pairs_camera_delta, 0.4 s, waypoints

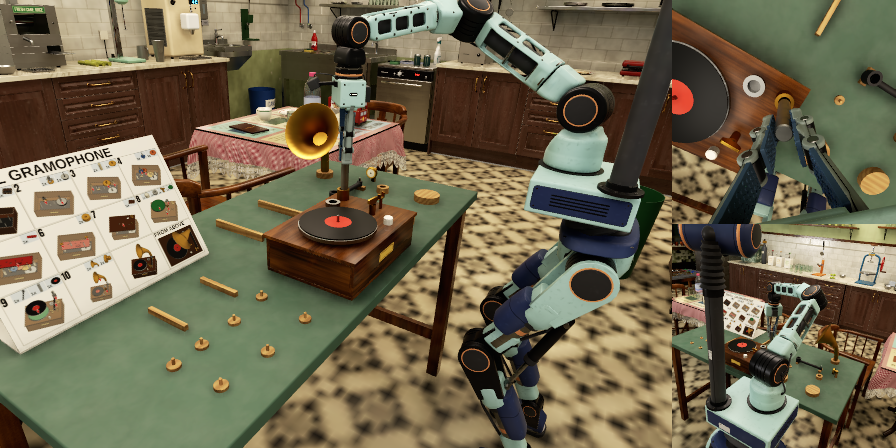R 24 -174 1124, -3 90 42, -22 -42 88, 19. Base. Camera 530, 3 -91 -42

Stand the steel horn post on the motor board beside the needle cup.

position x=-3 y=+2 z=+1 rotation rx=-0.3 ry=+0.0 rz=+0.0 grip=-8 | base forward=+0 left=+0 turn_left=+0.0
